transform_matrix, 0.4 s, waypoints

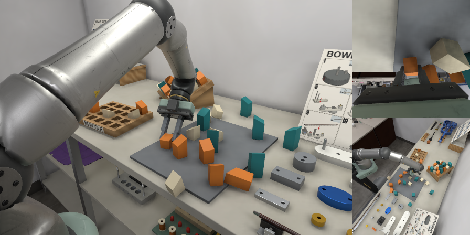R 388 -355 33, -50 51 -70, -71 -70 0, 31. Base. Camera -256 -128 406, 85 -34 -41, -38 -92 -4
matrix: 0.492 -0.714 -0.498 0.388 -0.505 -0.700 0.505 -0.355 -0.709 0.003 -0.705 0.033; gripper: 0.031
base: 0.000 0.000 0.000

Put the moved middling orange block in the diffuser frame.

matrix: 0.537 -0.718 -0.442 0.397 -0.582 -0.695 0.422 -0.354 -0.610 0.031 -0.792 0.070; gripper: 0.021
